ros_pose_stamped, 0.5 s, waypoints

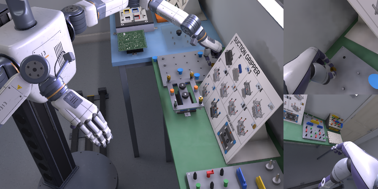R 478 -262 1129, 0 0 -100, 100 0 0, 96, tips 15 -12 123, 21 106 124, 4 106 125, -13 107 122, -28 104 102. L 588 515 862, 0 1 -100, -95 -30 0, 2, tips 15 -34 124, 16 -60 125, 7 -43 68, -10 -40 61, -21 -40 54. Base. Camera 934 -709 1754, -40 65 -64, 89 45 -10
right_pose: {position: {x: 0.4778, y: -0.2624, z: 1.1288}, orientation: {x: -0.707, y: -0.707, z: 0.000, w: 0.000}}
right_gripper: {position: 0.0960}
right_thumb: {thumb_x: 0.0150, thumb_y: -0.0120, thumb_z: 0.1231}
right_index: {index_x: 0.0211, index_y: 0.1057, index_z: 0.1242}
right_middle: {middle_x: 0.0040, middle_y: 0.1062, middle_z: 0.1253}
right_ring: {ring_x: -0.0125, ring_y: 0.1067, ring_z: 0.1216}
right_little: {little_x: -0.0281, little_y: 0.1044, little_z: 0.1022}
left_pose: {position: {x: 0.5883, y: 0.5145, z: 0.8625}, orientation: {x: -0.806, y: 0.592, z: 0.004, w: 0.002}}
left_gripper: {position: 0.0022}
left_thumb: {thumb_x: 0.0154, thumb_y: -0.0344, thumb_z: 0.1238}
left_index: {index_x: 0.0160, index_y: -0.0597, index_z: 0.1252}
left_middle: {middle_x: 0.0068, middle_y: -0.0434, middle_z: 0.0678}
left_ring: {ring_x: -0.0097, ring_y: -0.0401, ring_z: 0.0606}
left_little: {little_x: -0.0207, little_y: -0.0398, little_z: 0.0544}
base: {forward: 0.0000, left: 0.0000, turn_left: 0.000}

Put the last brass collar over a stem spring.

right_pose: {position: {x: 0.4779, y: -0.2623, z: 1.1287}, orientation: {x: -0.707, y: -0.707, z: 0.000, w: 0.000}}
right_thumb: {thumb_x: 0.0149, thumb_y: -0.0119, thumb_z: 0.1231}
right_index: {index_x: 0.0211, index_y: 0.1056, index_z: 0.1243}
right_middle: {middle_x: 0.0039, middle_y: 0.1062, middle_z: 0.1253}
right_ring: {ring_x: -0.0126, ring_y: 0.1067, ring_z: 0.1216}
left_pose: {position: {x: 0.5879, y: 0.5098, z: 0.8963}, orientation: {x: -0.808, y: 0.589, z: 0.004, w: 0.002}}
left_gripper: {position: 0.0000}
left_thumb: {thumb_x: 0.0162, thumb_y: -0.0435, thumb_z: 0.1212}
left_index: {index_x: 0.0170, index_y: -0.0517, index_z: 0.1222}
left_middle: {middle_x: 0.0069, middle_y: -0.0445, middle_z: 0.0632}
left_ring: {ring_x: -0.0097, ring_y: -0.0411, ring_z: 0.0576}
left_little: {little_x: -0.0212, little_y: -0.0409, little_z: 0.0515}
